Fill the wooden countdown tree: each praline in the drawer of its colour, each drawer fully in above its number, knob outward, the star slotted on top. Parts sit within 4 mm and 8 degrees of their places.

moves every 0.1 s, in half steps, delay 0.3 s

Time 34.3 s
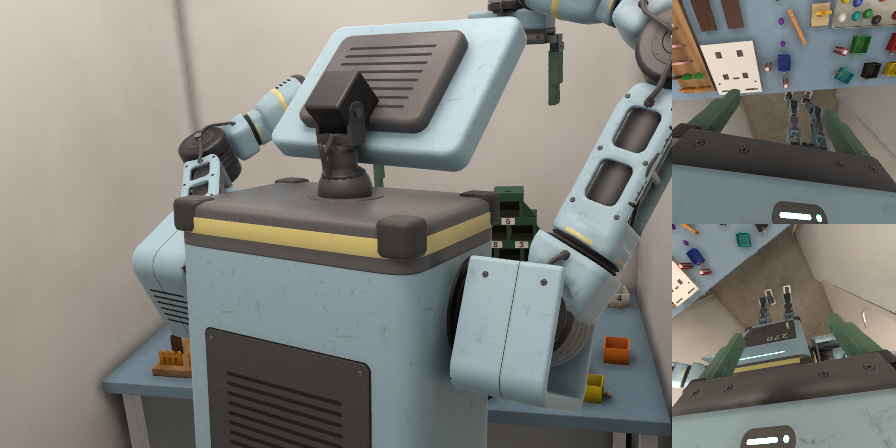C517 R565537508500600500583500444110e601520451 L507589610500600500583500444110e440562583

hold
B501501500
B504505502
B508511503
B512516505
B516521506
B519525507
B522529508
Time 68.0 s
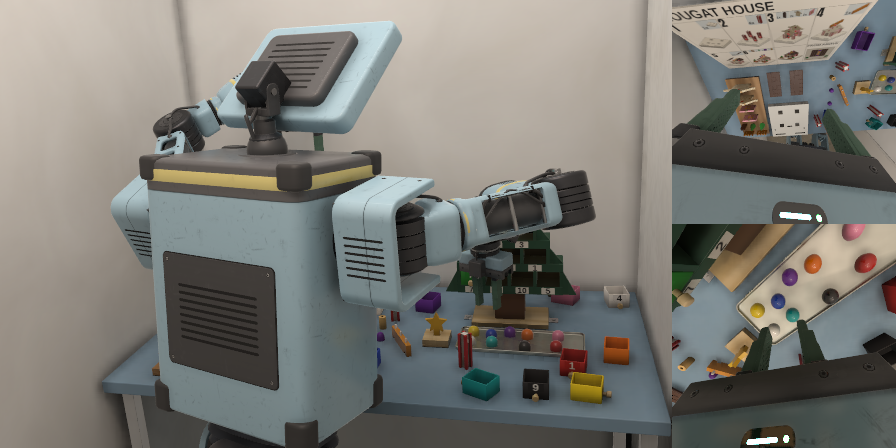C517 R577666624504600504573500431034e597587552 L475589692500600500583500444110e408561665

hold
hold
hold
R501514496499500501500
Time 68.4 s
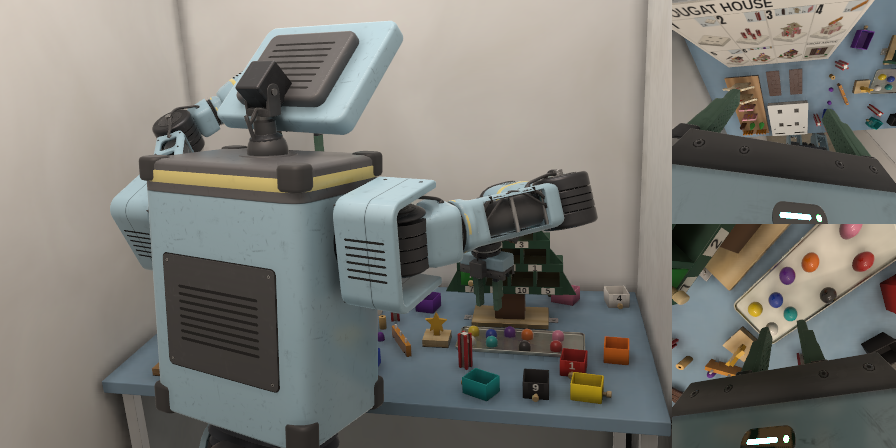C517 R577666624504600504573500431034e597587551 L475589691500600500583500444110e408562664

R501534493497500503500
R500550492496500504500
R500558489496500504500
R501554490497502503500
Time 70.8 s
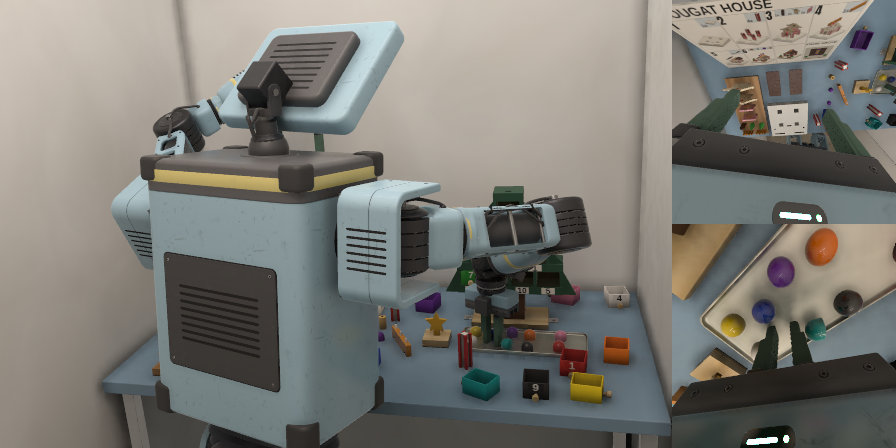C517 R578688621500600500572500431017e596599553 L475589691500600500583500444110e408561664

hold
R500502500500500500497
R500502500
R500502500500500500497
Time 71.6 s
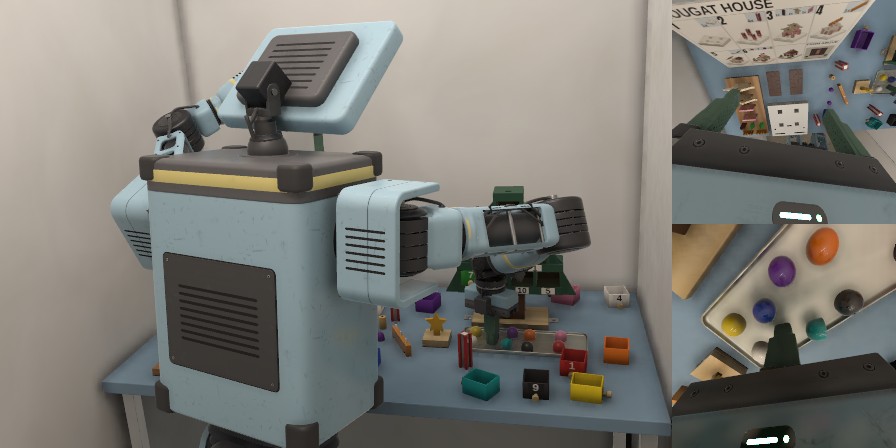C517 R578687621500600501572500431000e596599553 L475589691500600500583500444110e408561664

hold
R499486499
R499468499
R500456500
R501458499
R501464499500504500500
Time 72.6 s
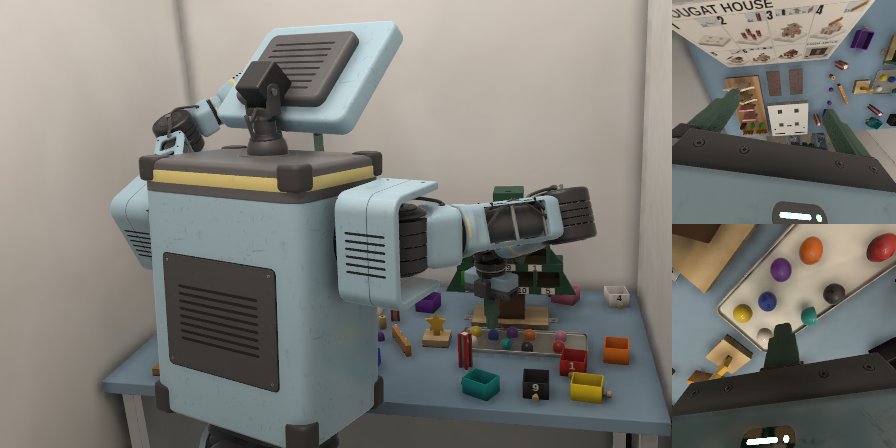C517 R579676621501600501570500428000e598593551 L475589691500600500583500444110e408561664

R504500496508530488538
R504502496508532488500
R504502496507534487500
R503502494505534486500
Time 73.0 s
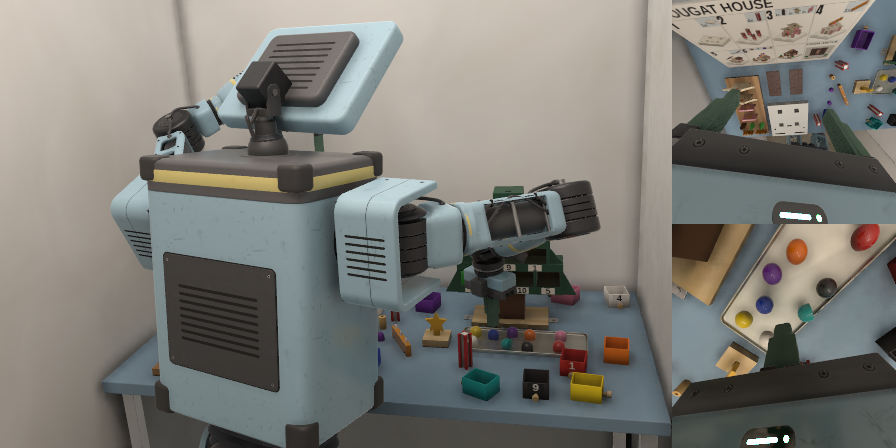C517 R579676620509599506555500417002e598591550 L475589691500600500583500444110e408562665

R503500494505532486500
R504500496505532486500
R504502496505532486500
R504502496504532484500
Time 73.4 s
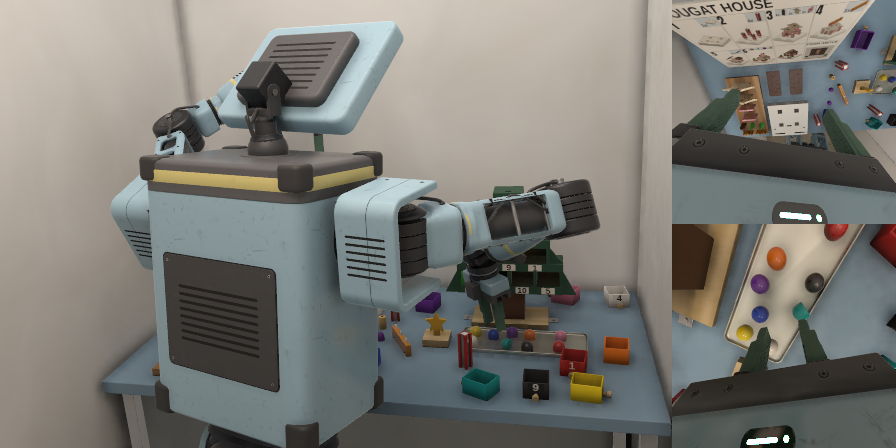C517 R580676619520598507533500406038e598591550 L475589691500600500583500444110e408562665

R505502494501532484500
R505500494501534484500
R505502494501534484500
R504502493498532484500
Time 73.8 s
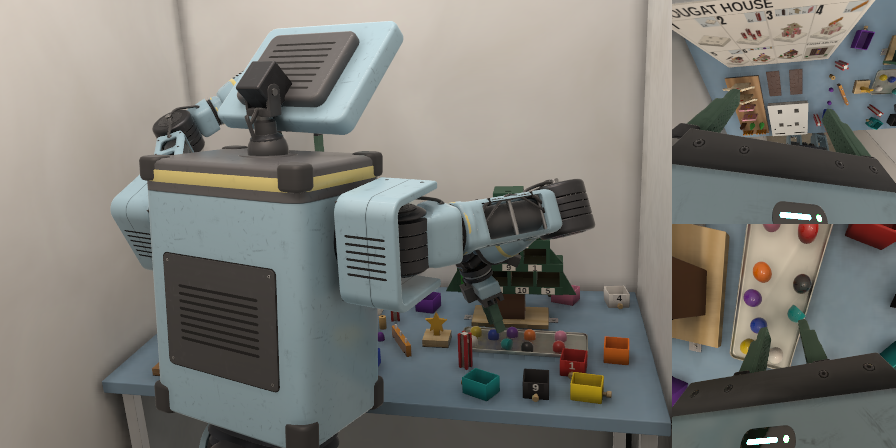C517 R581676618532595503509500400038e596592554 L475589691500600500583500444110e408562665

R504502493498532484500
R505500494498532484500
R505502494497532486500
R505502494495532487500
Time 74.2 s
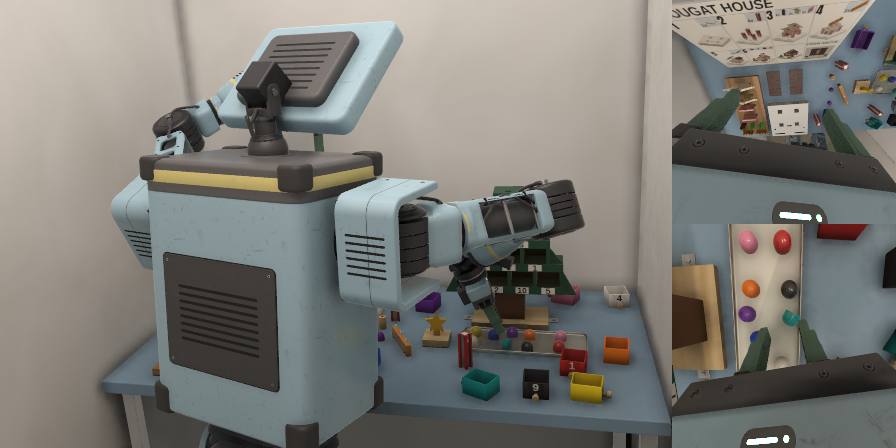C517 R582676616543590493484500401038e593593559 L475589691500600500583500444110e408562665

R504502493494532486500
R504500493494534486500
R503500494494532486500
R504500496493530487500
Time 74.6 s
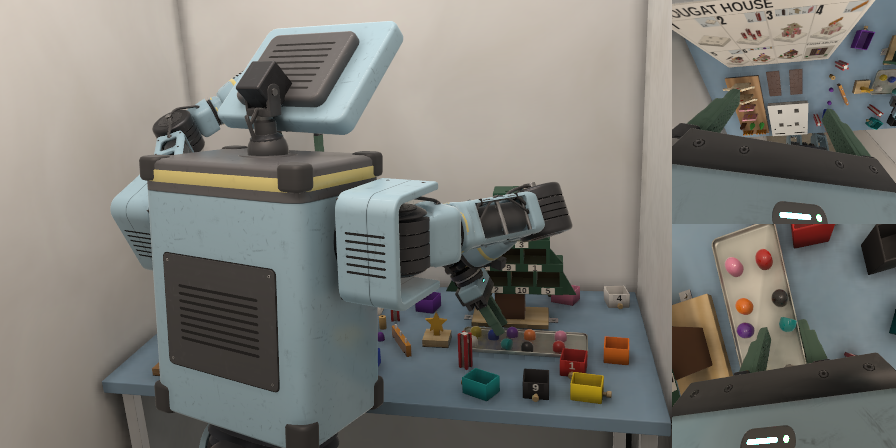C517 R583677615548585479461499408038e589596565 L475589691500600500583500444110e408562665

R505502494493528487500
R507502496493526490500
R504502498494522492500
R501502499494518495500
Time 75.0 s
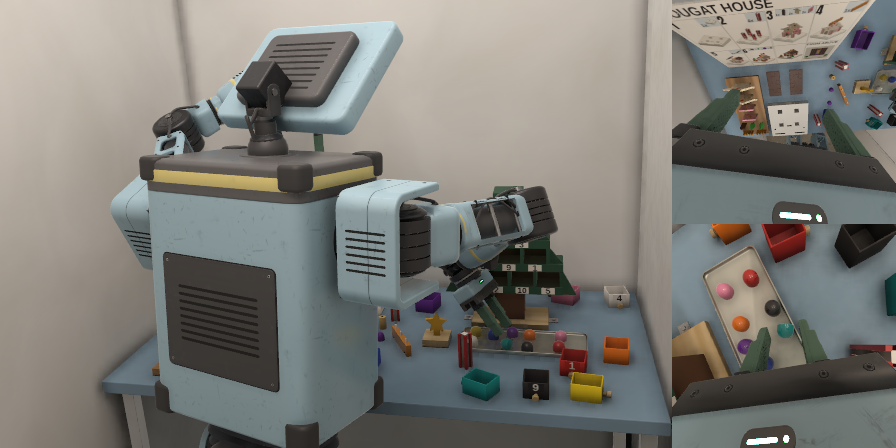C517 R584677613550579463441500420038e584599570 L475589691500600500583500444110e408562665

R501500499496512496500
R503500500497506497500
R500500500
hold
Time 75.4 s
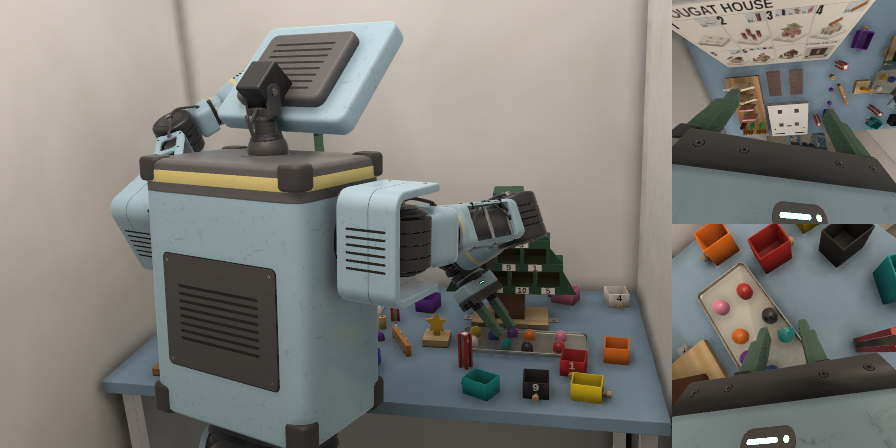C517 R585677613547575453430499428038e581601573 L475589691500600500583500444110e408562665

R500500500
hold
R504508498
R508518497
R508522497500498500500
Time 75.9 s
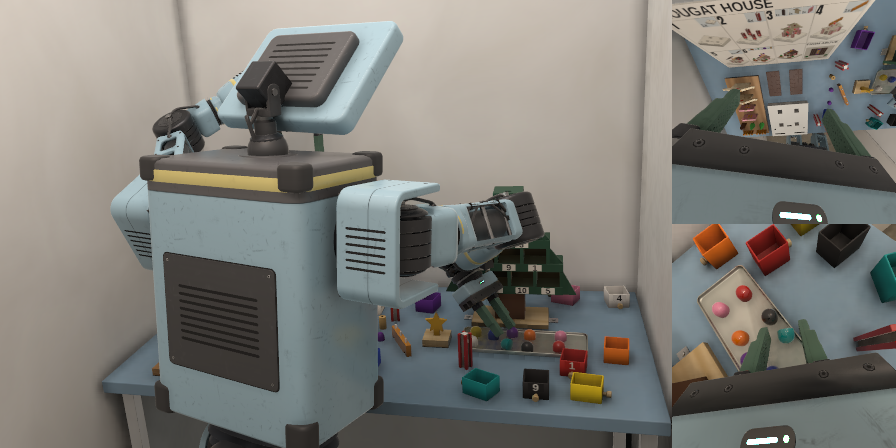C517 R585677613547574452430499429038e580601574 L475589691500600500583500444110e408562665

R506520497
R501518499
R500518497
R500518497
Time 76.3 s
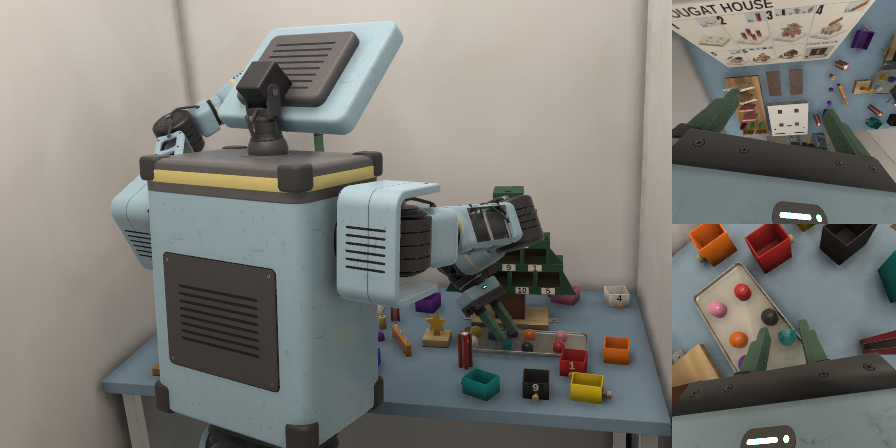C517 R586681612548574453430499428038e580603573 L475589691500600500583500444110e408562665

R501516499
hold
hold
hold
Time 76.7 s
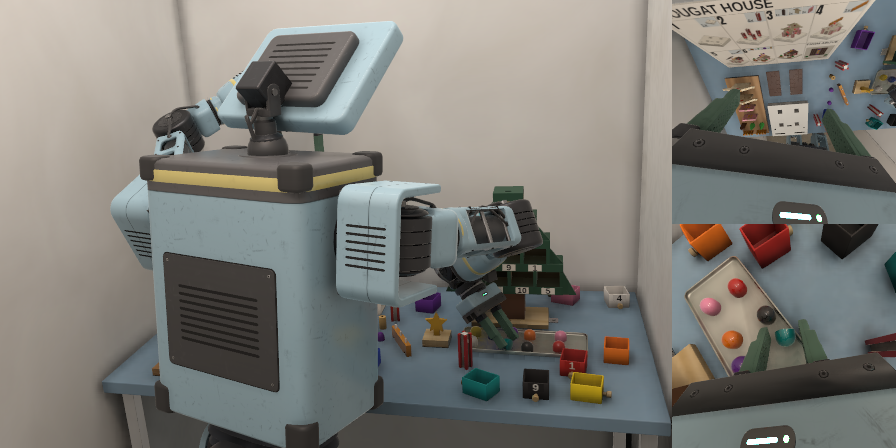C517 R586685612548574453430499428038e579606574 L475589691500600500583500444110e408562665

R500500500
R500500500503500500497
hold
R500500500500500500500
R500500500500500500497
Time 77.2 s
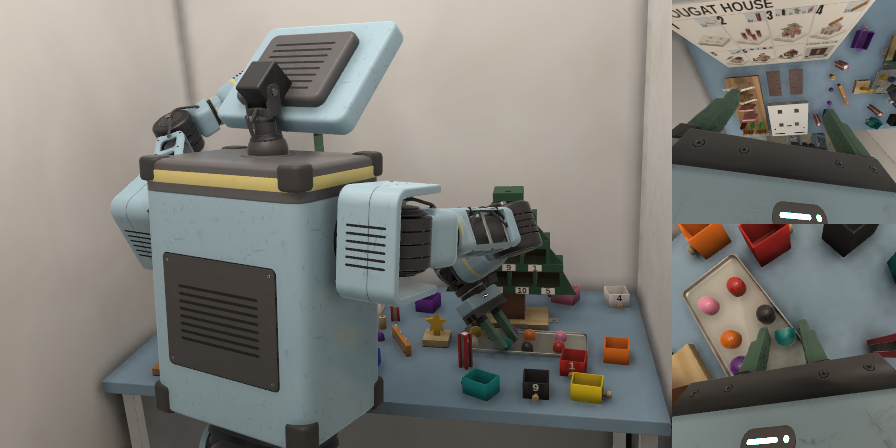C517 R586685612548574453430500428037e579606573 L475589691500600500583500444110e408562665

hold
R500500500500500500497
hold
R500500500500500500497
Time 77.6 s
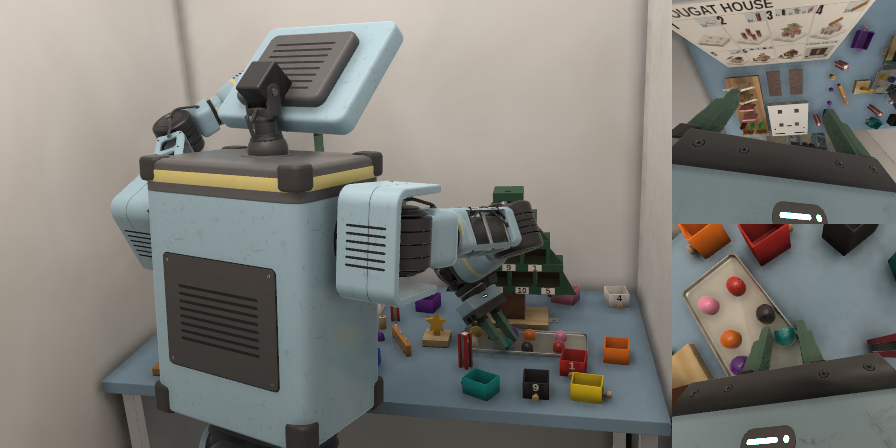C517 R586685612548575454430501428032e579605573 L475589691500600500583500444110e408562665

hold
R500500500500500500497
hold
hold
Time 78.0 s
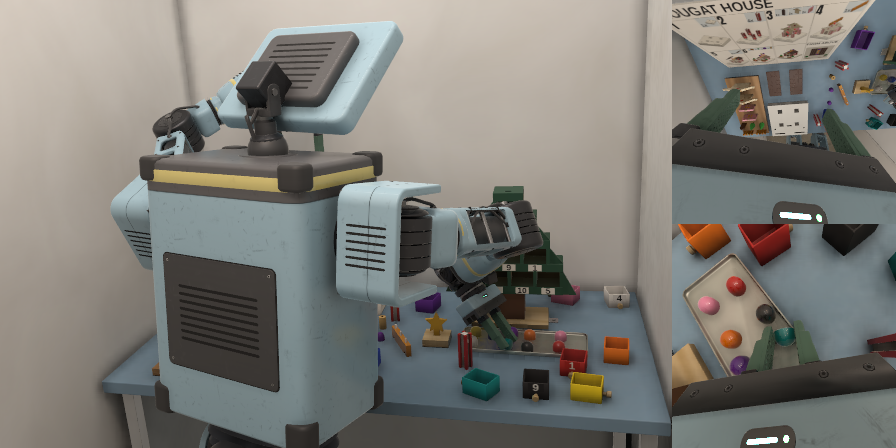C517 R586685612548575454430500428026e579605573 L475589691500600500583500444110e408562665

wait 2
R500484500501500501500
R500468500503500506500
R501456499507502507500
R498456496509506508500
R494468489510514510500
R491484480510522510500
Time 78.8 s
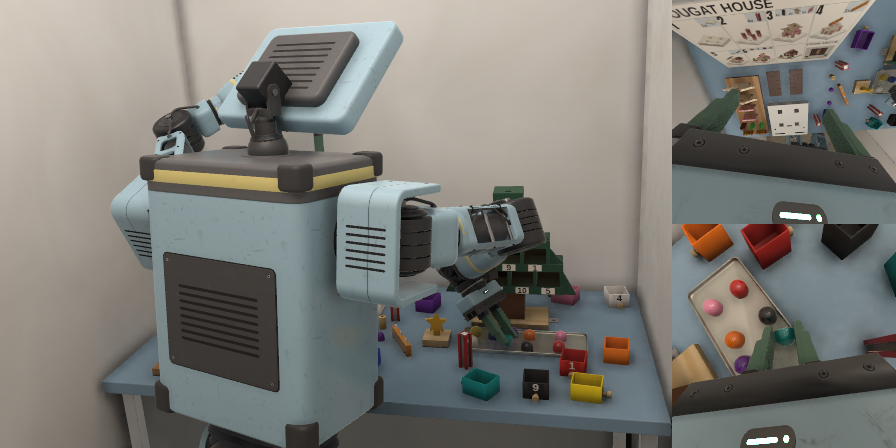C517 R586680612546577455430500428026e583601571 L475589691500600500583500444110e408562665

R491494475510528510500
R491496475510532510500
R489496473513532510500e526492464
R486496474514532508500 L500500500
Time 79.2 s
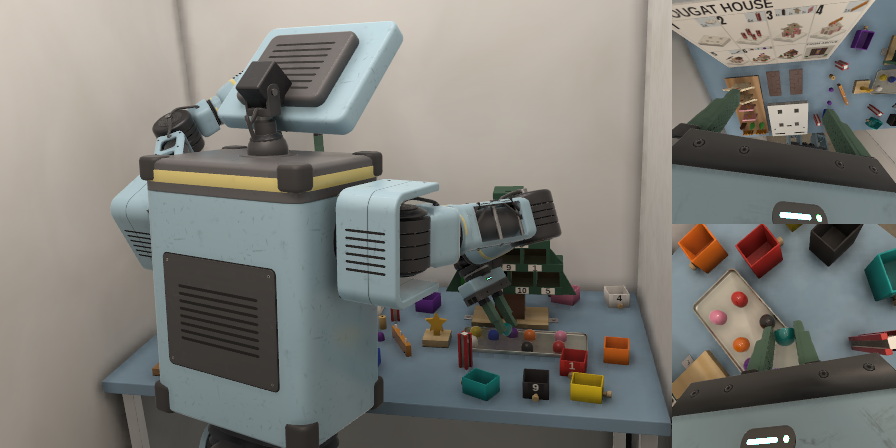C517 R585675609536583457422501437026e589598565 L475589691500600500583500444110e408562665

R488494472514532508500
R488494469514532508500
R489494471514532505500
R491498472514532505500
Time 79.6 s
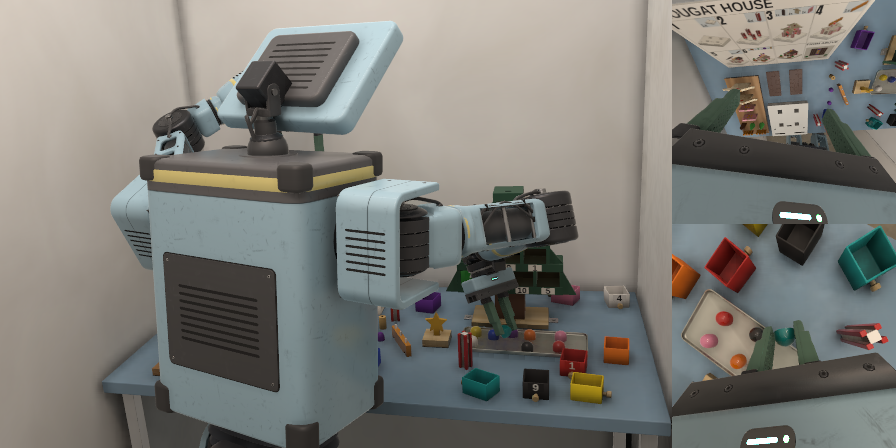C517 R583674603520589459409501458026e594597556 L475589691500600500583500444110e408562664

R489498473514532505500
R488496475516532504500
R488496475516532501500
R489498471516532501500
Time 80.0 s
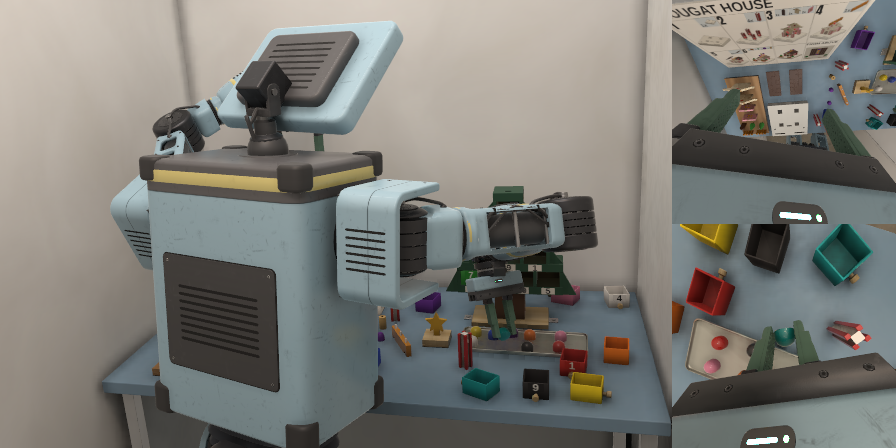C517 R580673597507594466402500481026e600597545 L475589691500600500583500444110e408562664

R486498474517532500500
R482500475517532500500
R478504474516532498500
R477506472516530498500
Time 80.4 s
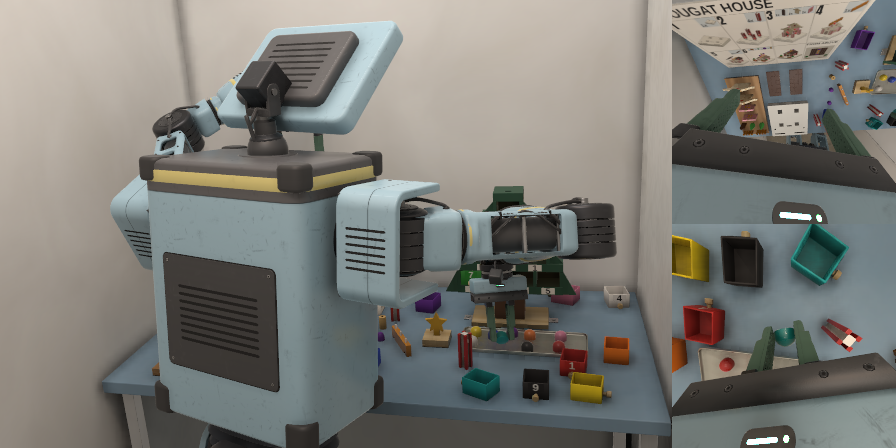C517 R578672591499597477400500505026e603597533 L475589691500600500583500444110e408562664

R478504474517530497500
R478504474515532495500
R478504474515532495500
R478502477514532494500
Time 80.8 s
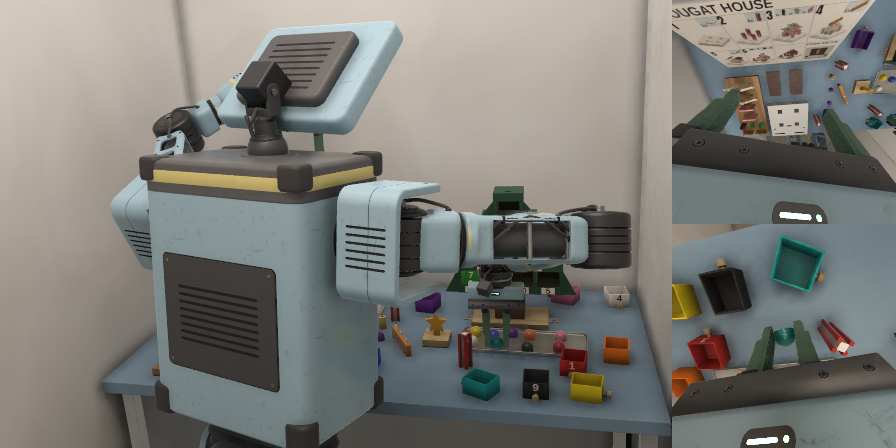C517 R573673586497599490404500528026e605598522 L475589691500600500583500444110e408562664

R478502477514530491500
R479504475514530491500e501500476
R482504478513526493500
R485504481510522493500
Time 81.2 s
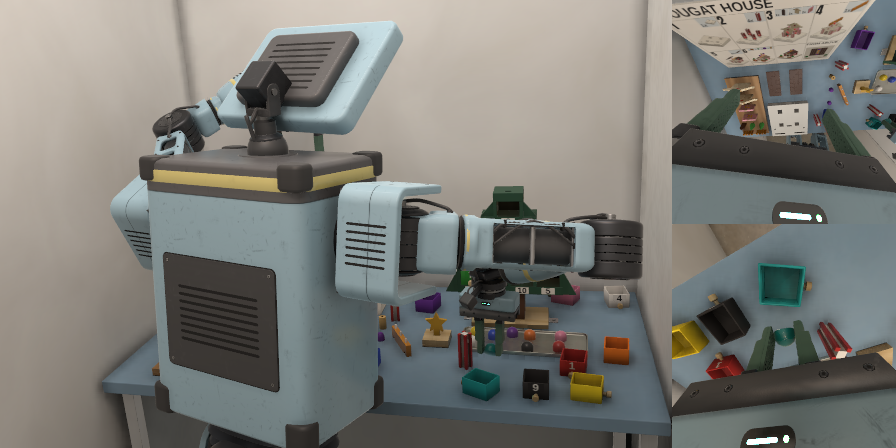C517 R568673580501600501413500550026e605599514 L475589691500600500583500444110e408562664

R488506481507518493500
R487510479507514493500
R491514480508508494500
R495514482508504494500
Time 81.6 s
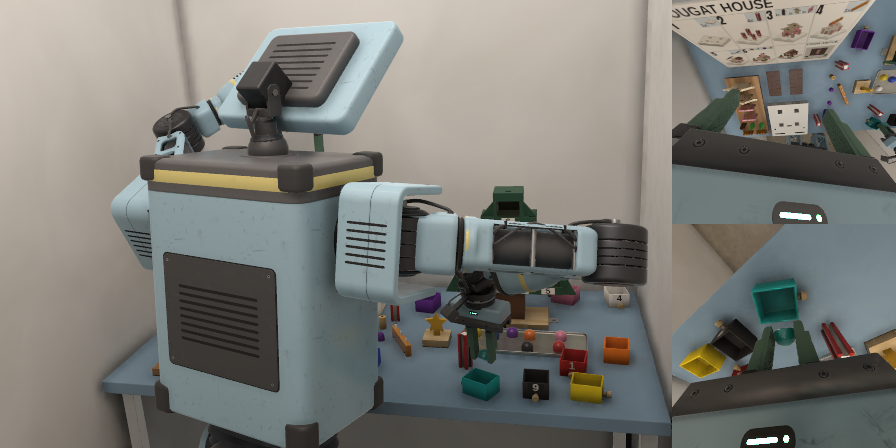C517 R564674576508599509424500565026e605600511 L475589691500600500583500444110e408562665

R497508489
hold
hold
hold
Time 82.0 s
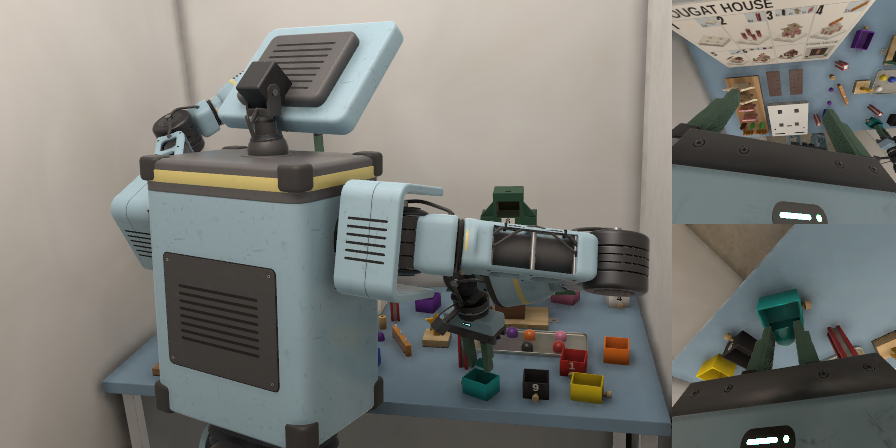C517 R562677571513598514428499569026e604602508 L475589691500600500583500444110e408562665

hold
hold
hold
hold
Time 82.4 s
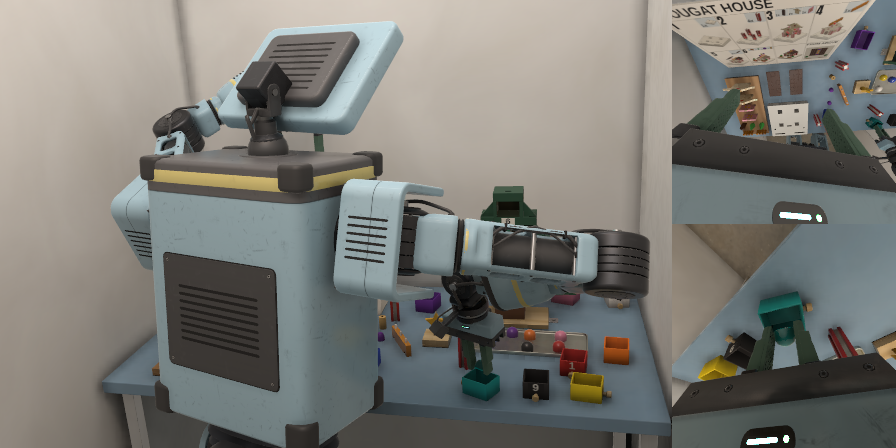C517 R562677571513598514428500569026e604602508 L475589691500600500583500444110e408562665

R500508500503498497500
R501518499505498494500
R501522499505498494500
R500522500505500494500
R500524500505500494500
R499524499504500496500
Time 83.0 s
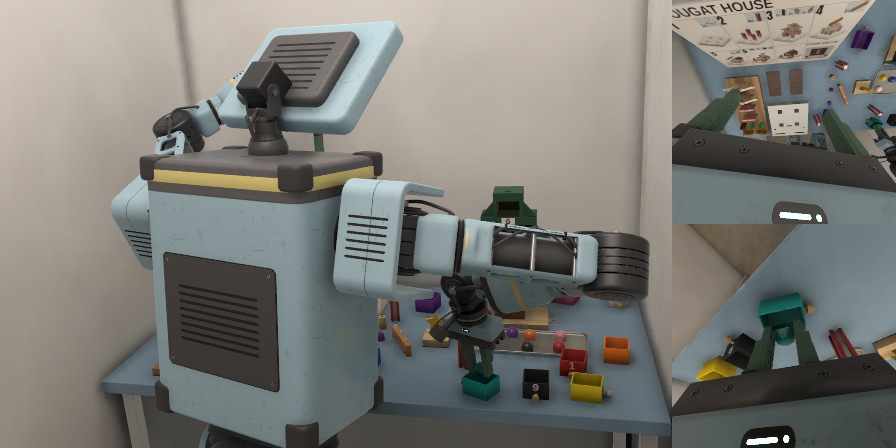C517 R563679571515597517427500569026e604604508 L475589691500600500583500444110e408562665

R499520499504500496500
R497514500504500496500
R499508501
hold
